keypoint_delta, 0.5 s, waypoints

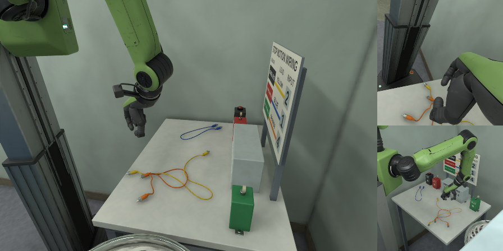R -161 287 524, -6 100 -4, -56 0 83, 14, tips 17 26 107, 17 68 107, 6 43 74, -10 40 66. Base. Camera 1406, -1 45 89, 100 2 0

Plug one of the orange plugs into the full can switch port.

R499617500504500496499501504t500500500i499500501m500500500r500499500 B500500500
